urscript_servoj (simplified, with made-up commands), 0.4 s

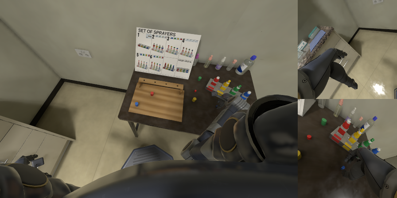R joints 32 3 27 88 8 -56 -15, 327 -531 39, 0 1 -100, 69 -73 0, 29, tips 15 25 124, 24 68 125, 6 70 125, -10 40 66, -22 39 60. L joints 49 -22 32 130 32 -79 -32, 179 430 164, 0 0 -100, -77 -64 0, 96, tips 15 12 123, 21 -106 124, 4 -106 125, -13 -107 122, -28 -104 102. Torso joints 651. Base. Camera 94 -14 743, 46 -10 -88, -21 -98 0
right: servoj([0.5631, 0.0598, 0.4709, 1.5388, 0.1354, -0.9688, -0.2651])
right: rq_move(179)
right: set_thumb([0.015, 0.025, 0.124])
right: set_index([0.024, 0.068, 0.125])
right: set_middle([0.006, 0.070, 0.125])
right: set_ring([-0.010, 0.040, 0.066])
right: set_little([-0.022, 0.039, 0.060])
left: servoj([0.8498, -0.3868, 0.5518, 2.2647, 0.5635, -1.3791, -0.5641])
left: rq_move(0)
left: set_thumb([0.015, 0.012, 0.123])
left: set_index([0.021, -0.106, 0.124])
left: set_middle([0.004, -0.106, 0.125])
left: set_ring([-0.013, -0.107, 0.122])
left: set_little([-0.028, -0.104, 0.102])
set_torso([0.651])
set_base([0.000, 0.000, 0.0000])

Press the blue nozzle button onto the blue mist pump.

right: servoj([0.5640, 0.0547, 0.4717, 1.5213, 0.1411, -0.9472, -0.2715])
right: rq_move(200)
right: set_thumb([0.016, 0.032, 0.123])
right: set_index([0.023, 0.062, 0.125])
right: set_middle([0.006, 0.065, 0.125])
right: set_little([-0.021, 0.039, 0.059])
